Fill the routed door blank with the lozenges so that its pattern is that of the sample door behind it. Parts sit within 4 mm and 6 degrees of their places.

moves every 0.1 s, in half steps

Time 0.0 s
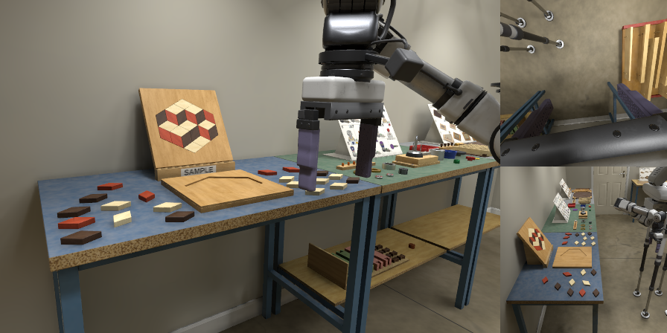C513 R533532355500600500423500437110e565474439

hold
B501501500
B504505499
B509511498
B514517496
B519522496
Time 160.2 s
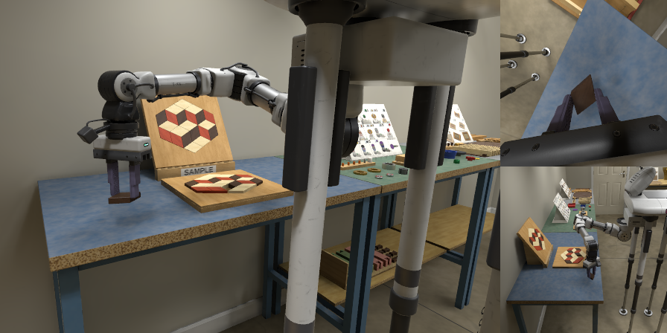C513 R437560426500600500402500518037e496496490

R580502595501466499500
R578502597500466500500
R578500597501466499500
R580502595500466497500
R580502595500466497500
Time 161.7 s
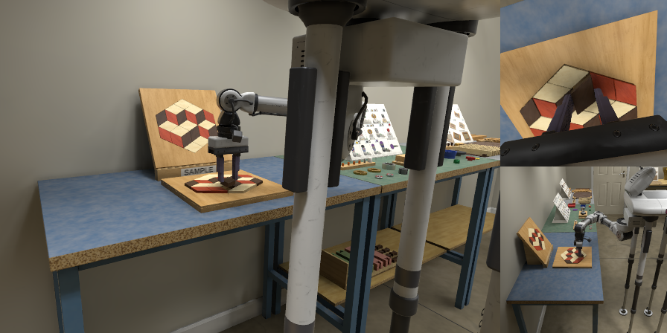C513 R488568487500600500417500445037e577516499

R501504501500498500500e501500499
Re500500500
hold
hold
hold
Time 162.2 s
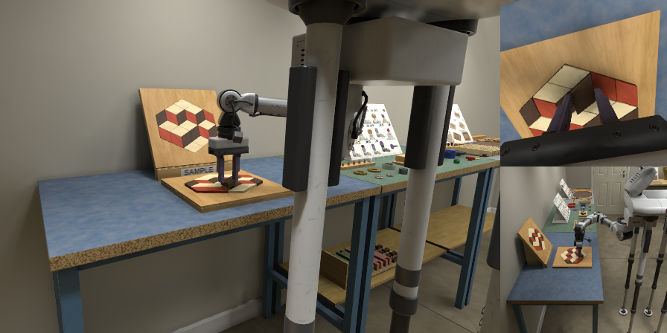C513 R488568486500600500417500444037e577516499

hold
R500506500
R499512499
R500518497
R500516500
R501514501
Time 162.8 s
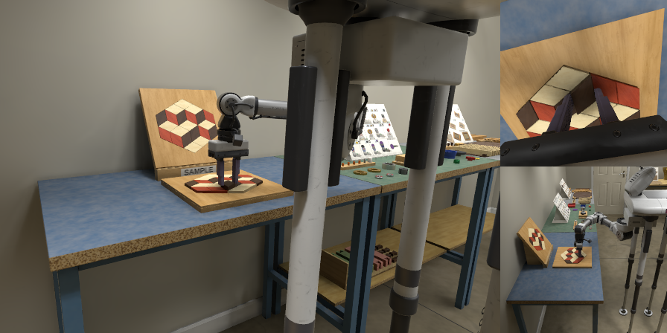C513 R488570486500600500417500444037e578517499

R500516500
hold
hold
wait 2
R500500500500500500514
R500500500500500500506
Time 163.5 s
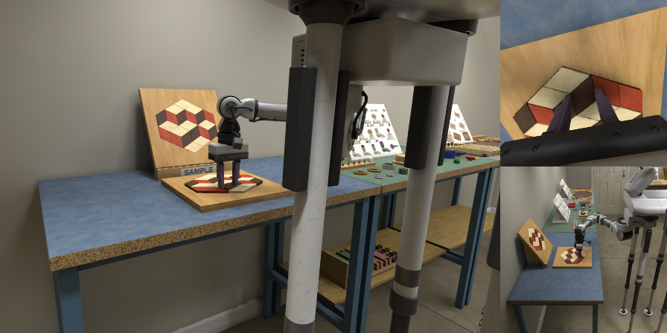C513 R488572486500600500417500444037e578518499

hold
hold
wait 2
R500496500
R500480500
R500458500500500500540
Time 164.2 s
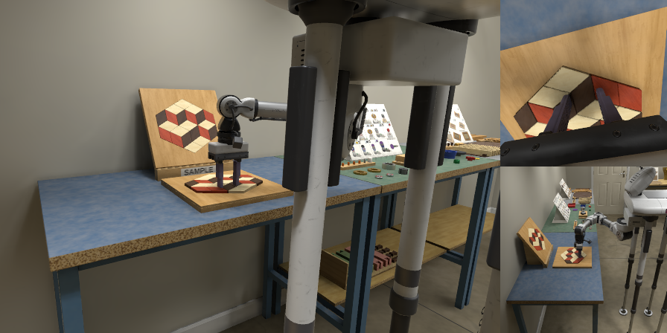C513 R488570486500600500417500444043e578518499

R500430500500500500540
R500406500500500500540
R501390501500500500540
R500386503500500500540e498410483
R500390503499500499540e499406479
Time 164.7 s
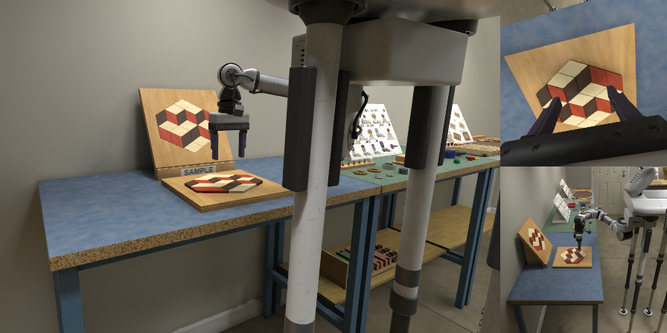C513 R488547487500600500417500444085e577504497

R500396503e494424481
R501418501
R501442501
R501470501
R499488501
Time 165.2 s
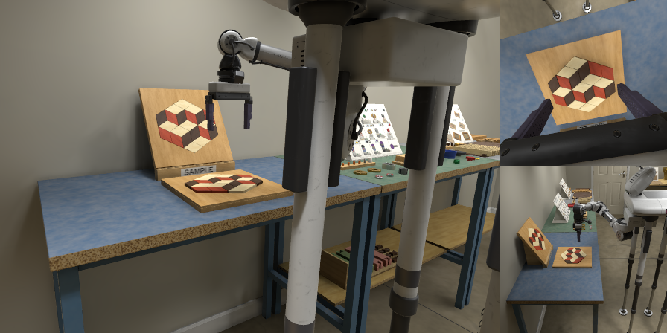C513 R488529487500600500417500445110e576492494

hold
hold
hold
hold
hold
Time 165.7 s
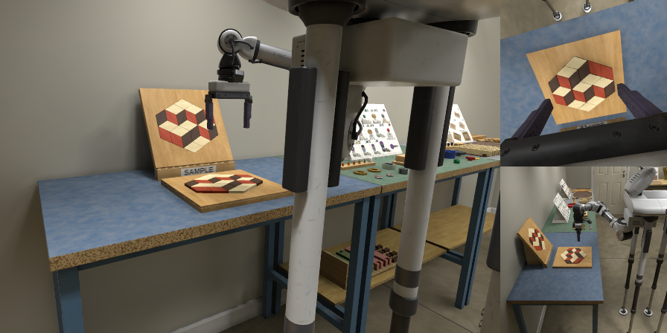C513 R488528487500600500417500445110e575492494

hold
hold
hold
hold
hold
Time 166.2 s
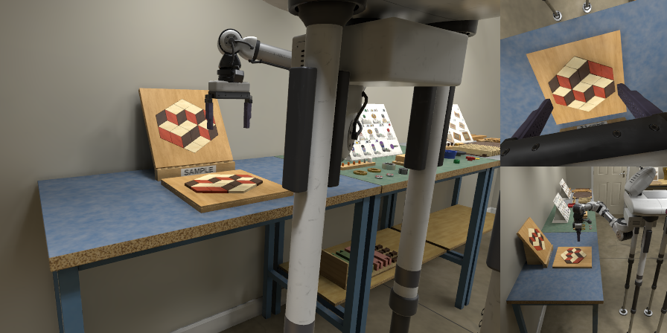C513 R488529487500600500417500445110e575492494

done
